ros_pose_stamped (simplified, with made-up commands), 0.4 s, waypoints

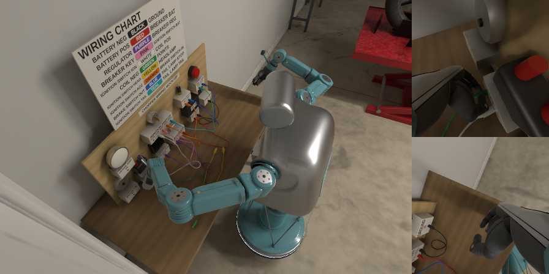R 392 -458 967, 44 80 -41, 9 -49 -87, 10, tips 17 29 107, 18 65 108, 7 43 74. L 620 332 852, 43 -48 -76, 3 -84 55, 0, tips 17 -36 106, 19 -57 108, 7 -45 63. Base. Camera 15 678 1927, 35 -52 -78, -87 -49 -6
right_pose: {position: {x: 0.3920, y: -0.4575, z: 0.9671}, orientation: {x: -0.836, y: 0.078, z: -0.219, w: 0.498}}
right_gripper: {position: 0.0101}
right_thumb: {thumb_x: 0.0175, thumb_y: 0.0290, thumb_z: 0.1065}
right_index: {index_x: 0.0177, index_y: 0.0651, index_z: 0.1077}
right_middle: {middle_x: 0.0066, middle_y: 0.0432, middle_z: 0.0743}
left_pose: {position: {x: 0.6200, y: 0.3321, z: 0.8525}, orientation: {x: 0.935, y: 0.077, z: 0.210, w: 0.275}}
left_gripper: {position: 0.0003}
left_thumb: {thumb_x: 0.0174, thumb_y: -0.0358, thumb_z: 0.1059}
left_index: {index_x: 0.0190, index_y: -0.0573, index_z: 0.1082}
left_middle: {middle_x: 0.0066, middle_y: -0.0450, middle_z: 0.0627}
base: {forward: 0.0000, left: 0.0000, turn_left: 0.000}

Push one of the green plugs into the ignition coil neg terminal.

right_pose: {position: {x: 0.3925, y: -0.4575, z: 0.9669}, orientation: {x: -0.836, y: 0.078, z: -0.218, w: 0.497}}
right_gripper: {position: 0.0103}
right_thumb: {thumb_x: 0.0181, thumb_y: 0.0286, thumb_z: 0.1061}
right_index: {index_x: 0.0174, index_y: 0.0655, index_z: 0.1076}
right_middle: {middle_x: 0.0066, middle_y: 0.0433, middle_z: 0.0737}
left_pose: {position: {x: 0.6169, y: 0.3314, z: 0.8543}, orientation: {x: 0.935, y: 0.076, z: 0.211, w: 0.276}}
left_gripper: {position: 0.0000}
left_thumb: {thumb_x: 0.0205, thumb_y: -0.0463, thumb_z: 0.1011}
left_index: {index_x: 0.0209, index_y: -0.0448, index_z: 0.1002}
left_middle: {middle_x: 0.0066, middle_y: -0.0450, middle_z: 0.0626}
